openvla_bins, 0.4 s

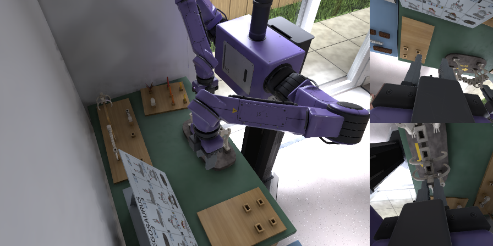R 85 -82 1162, 5 68 74, -88 38 -29, 13. L 62 105 812, 4 68 74, -46 -64 61, 40. Base. Camera 1822, -4 -67 -74

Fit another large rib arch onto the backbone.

129 133 134 128 128 128 0 128 128 128 128 128 128 110 128 128 128
